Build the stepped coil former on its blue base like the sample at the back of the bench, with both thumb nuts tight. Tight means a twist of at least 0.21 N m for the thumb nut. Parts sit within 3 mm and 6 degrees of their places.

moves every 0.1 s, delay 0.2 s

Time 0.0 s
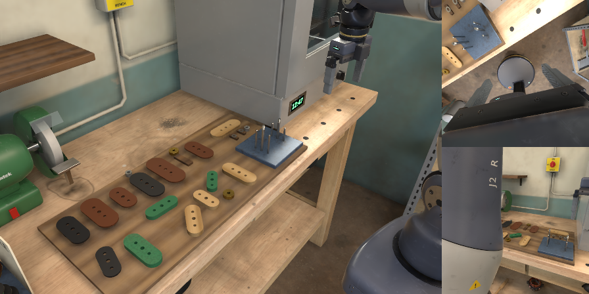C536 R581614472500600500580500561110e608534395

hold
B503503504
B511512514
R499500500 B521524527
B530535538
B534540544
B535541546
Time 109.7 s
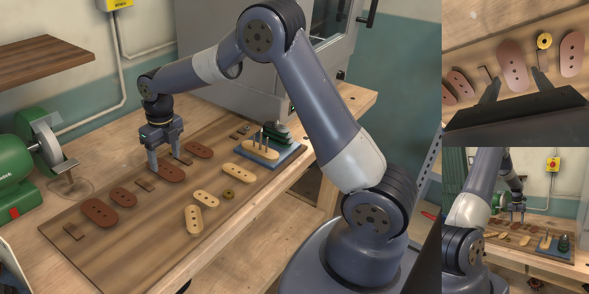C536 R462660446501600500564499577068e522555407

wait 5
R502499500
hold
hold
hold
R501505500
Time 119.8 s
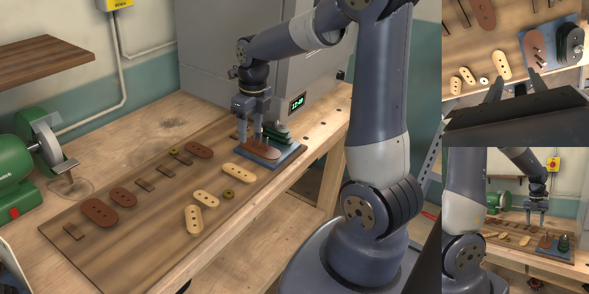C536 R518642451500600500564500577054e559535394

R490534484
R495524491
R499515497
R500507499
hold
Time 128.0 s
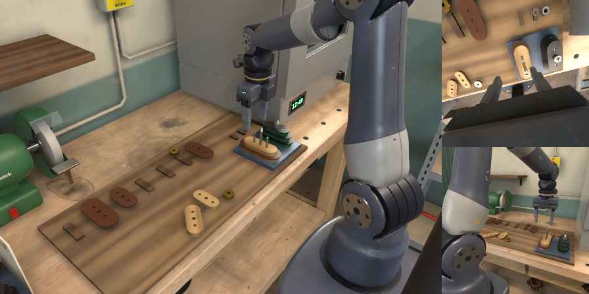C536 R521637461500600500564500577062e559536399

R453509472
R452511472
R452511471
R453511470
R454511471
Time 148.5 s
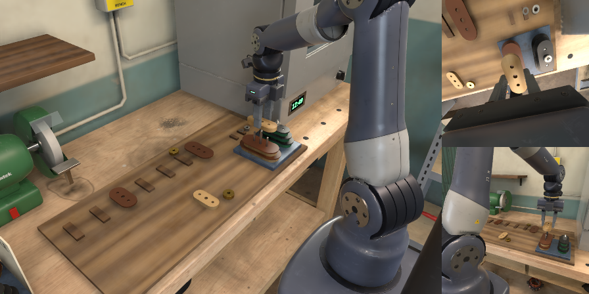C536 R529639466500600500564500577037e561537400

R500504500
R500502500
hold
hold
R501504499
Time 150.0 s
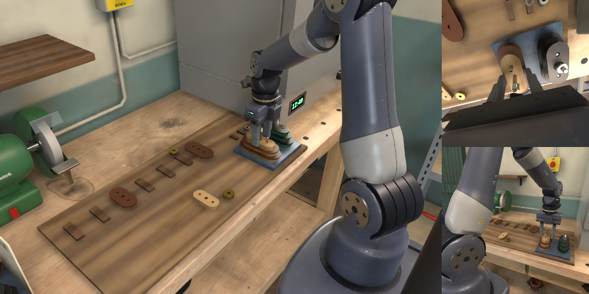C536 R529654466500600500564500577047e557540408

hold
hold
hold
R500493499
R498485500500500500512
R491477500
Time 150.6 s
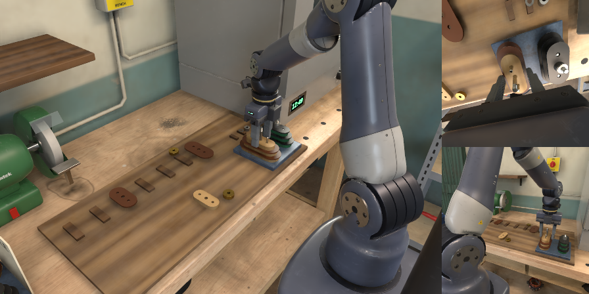C536 R529654466500600500564500577047e557540408

R481475501
R468484503
R457496505
R451509505
R450516503
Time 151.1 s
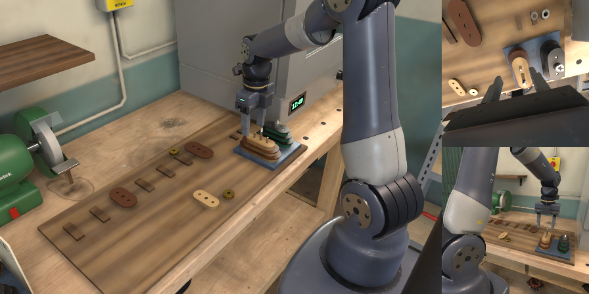C536 R520644466500600500564500577059e556539405

R449520503
R453521504
R460521504
R468519503
R481516502
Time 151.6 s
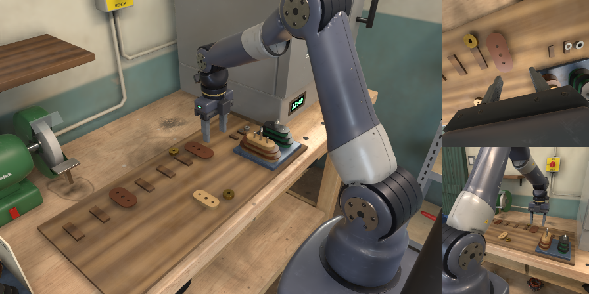C536 R493652468501600500564500577059e539549414

R493512502
R499506501
hold
hold
hold
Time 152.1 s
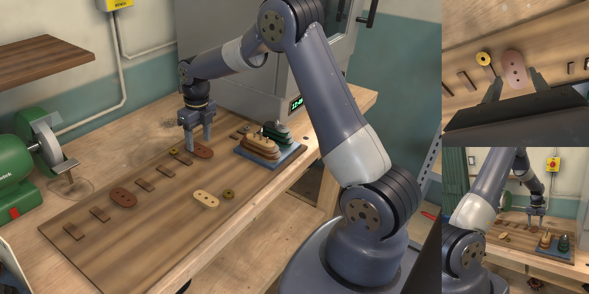C536 R483660470501600500564500577059e532555418

hold
hold
R501499499
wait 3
R500506500
R500512501
R501513501
R501509500
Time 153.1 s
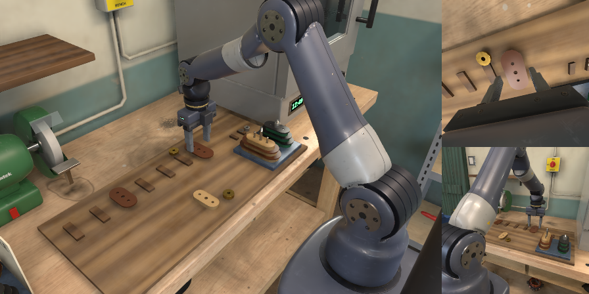C536 R483661470500600500564500577059e532555418

hold
R501500499
R501499499500500500460
R501499500500500500460
R501500500500500500460
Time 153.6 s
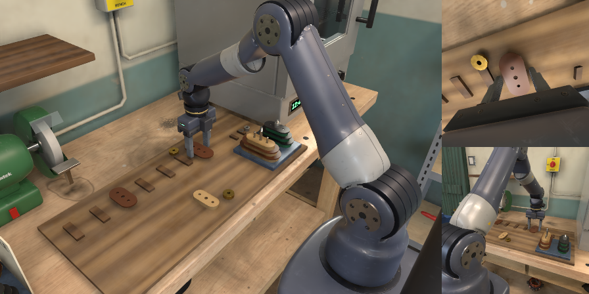C536 R483666470500600500564500577059e530557420

R501500500500500500460
R501500499500500500490
R501500499500500500490
R501500499500500500490
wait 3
R501500500
hold
hold
R501494500
R503487500
R512478499
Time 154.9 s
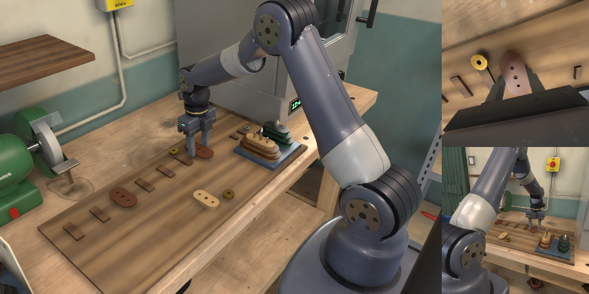C536 R483666470500600500564500577047e530557420

R523472498
R535468496
R542467495
R544467495
R544468496
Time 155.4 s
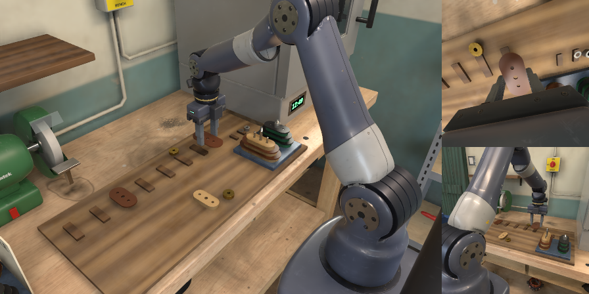C536 R492654469500600500564500577047e539549414

R544474496
R546481495
R543490495
R537497496
R525501497
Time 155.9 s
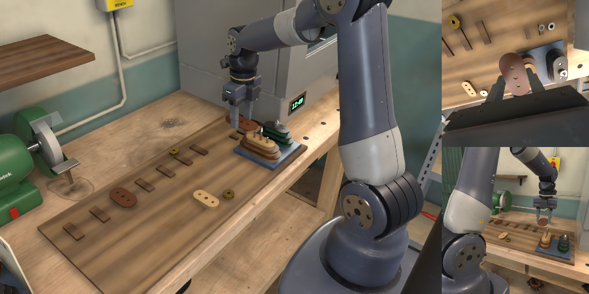C536 R516639467500600500564500577047e555539404

R515503498
R506503499
R502503500
R500503500
R500502500
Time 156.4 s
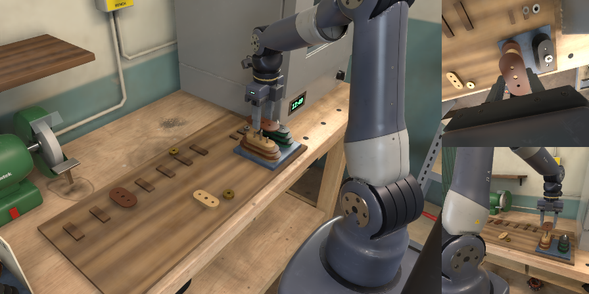C536 R528639465500600500564500577047e560537400

hold
hold
hold
hold
R500500500
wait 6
R500501500
R500503501
R499504500
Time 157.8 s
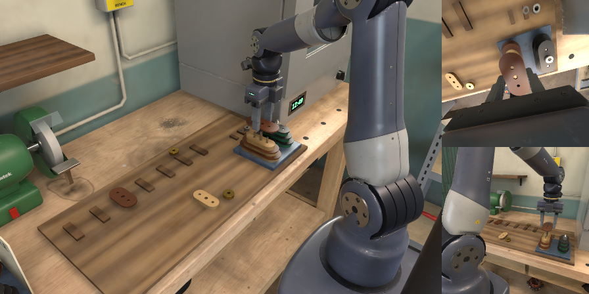C536 R528640466500600500564500577047e560537401

R500505500
R500505500
R500504500
hold
hold
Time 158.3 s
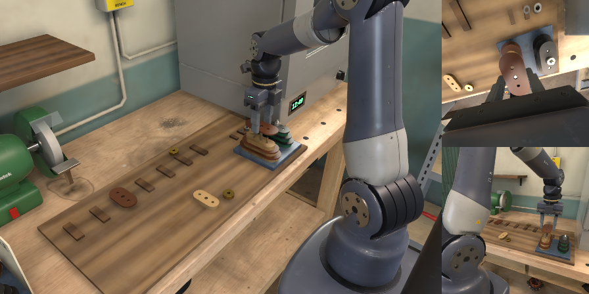C536 R528643466500600500564500577047e559537402

hold
R501505500
R501511499
R500516500
R500517501
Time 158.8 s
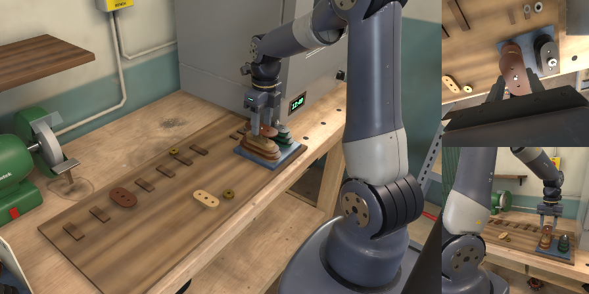C536 R528645466500600500564500577047e559538403

R500515500
R500511499500499501514
R499506499500499501510
R500501500500500500500
hold
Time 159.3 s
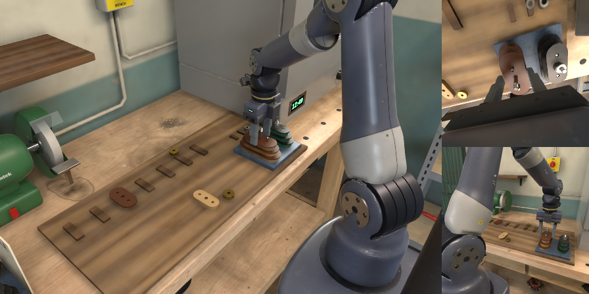C536 R528653466500600500563500577056e557540407

hold
hold
R500493499
R500485499
R498473497
R495466494
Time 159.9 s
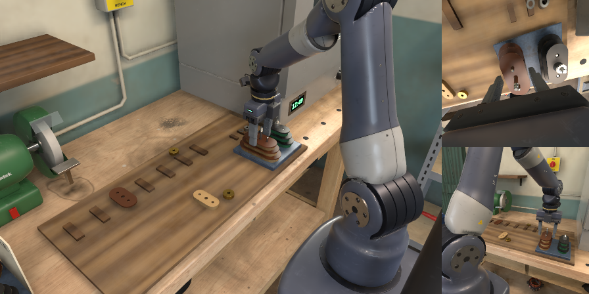C536 R528652466500600500564500577057e557540407

R491471487
R486482480500500500489
R479496470
R474507463
R472514459
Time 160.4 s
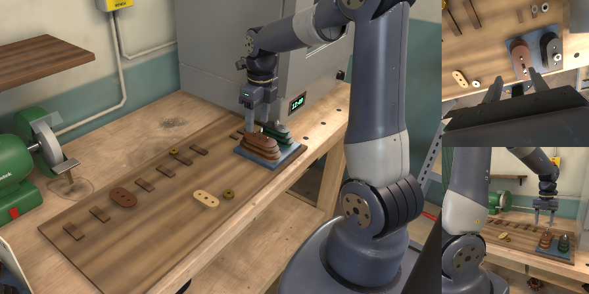C536 R523638460500600500564500577057e560536397

R472519458
R471521459
R469521460
R469521461
R470521462
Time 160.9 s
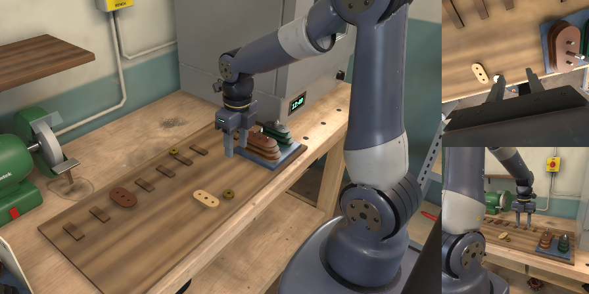C536 R508646439500600500564499577046e555535391

R473521466
R479519473
R488516484
R495512493
R499506498
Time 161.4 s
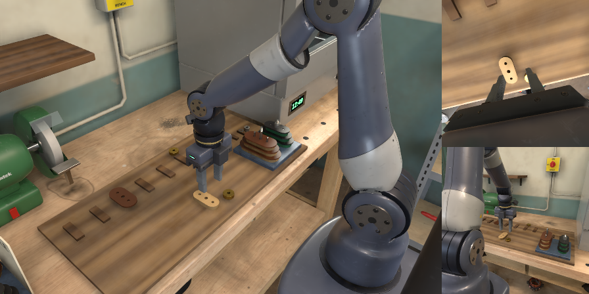C536 R493657420501600500564499577046e544538390

hold
hold
hold
hold
R500507500
R499513499
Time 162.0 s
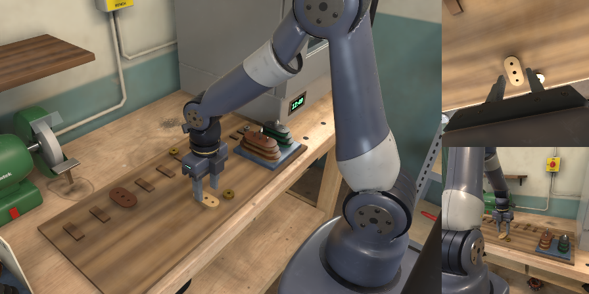C536 R491660418500600500564500577046e542539391

R500513499
R501509499
R501504499
hold
hold
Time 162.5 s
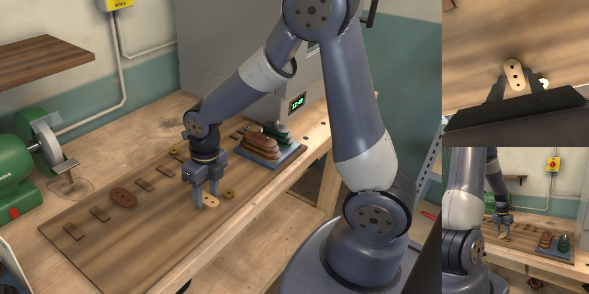C536 R491666417500600500564500577046e538541392

R501500500500500500460
R501500500500500500460
R501499500500500500460
R500499501500500500466
hold
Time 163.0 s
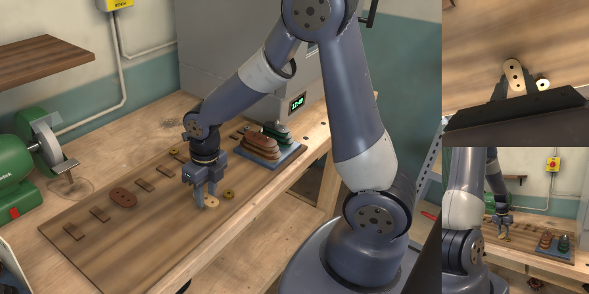C536 R491666417500600500564500577034e538541392

R501500500
hold
hold
hold
R501493501
R503486503
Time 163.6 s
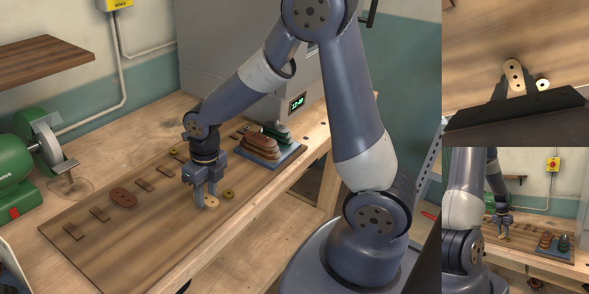C536 R491666417500600500564500577033e538541392

R509480510
R516478518
R524478528
R529478536
R531478539
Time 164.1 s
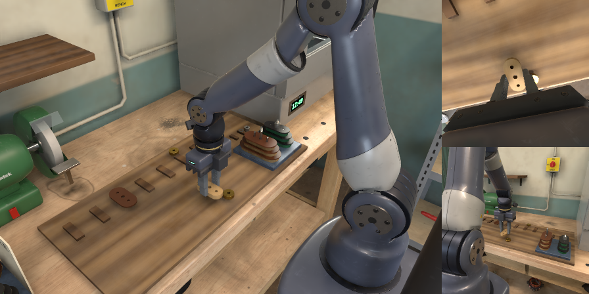C536 R494658421500600500564500577033e545538391

R532479539
R532479540
R531480541
R531481541
R530482539
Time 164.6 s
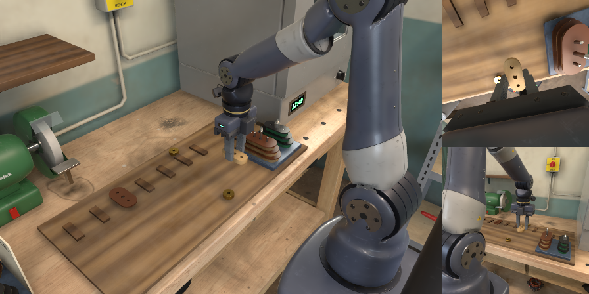C536 R511647442500600499564501577033e556535393

R528485535
R523490529
R516495521
R510499513
R505502506
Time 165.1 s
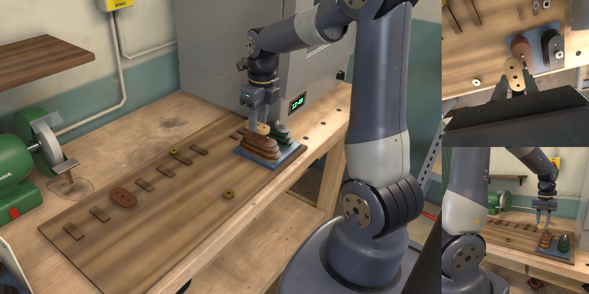C536 R526638462500600500564500577033e561536398

R502503502
R500502500
R500502500
R500501500
hold
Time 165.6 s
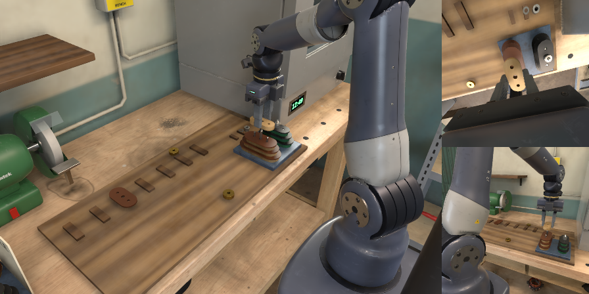C536 R528639465500600500564500577033e561536400

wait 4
R500501500
R500502500
R501503499
R501503499
R500503500
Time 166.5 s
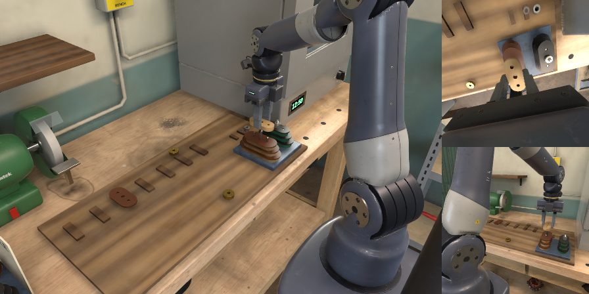C536 R528640465500600500564500577033e560537401

R500504500
hold
hold
hold
R501504500
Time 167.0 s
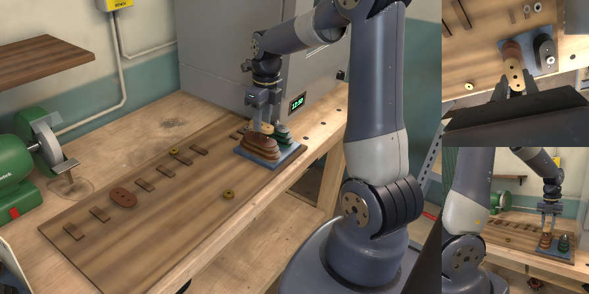C536 R528642465500600500564500577033e560537402

R501509500
R500514501
R500516501
R500515500
R500511500500500500514
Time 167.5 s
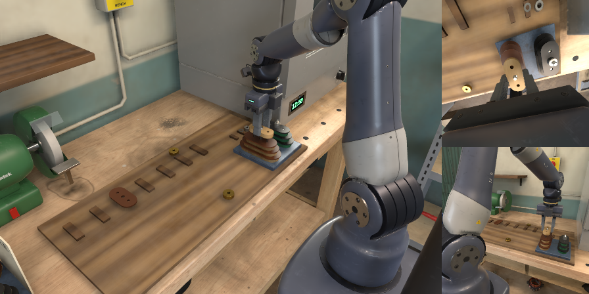C536 R528646466500600500564500577033e559538403

R500505500500500500510
R501501499
hold
hold
hold
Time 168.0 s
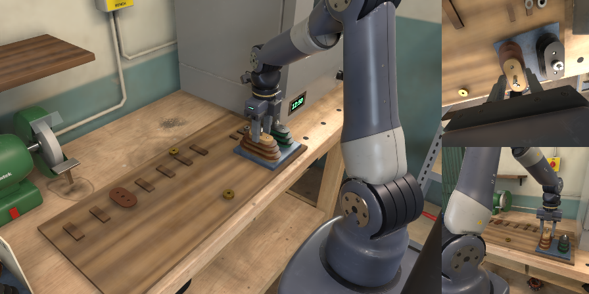C536 R528650465500600500564500577043e558539406

R500493500
R500484500500500500513
R498474498
R494469496
R485475492
R476487487
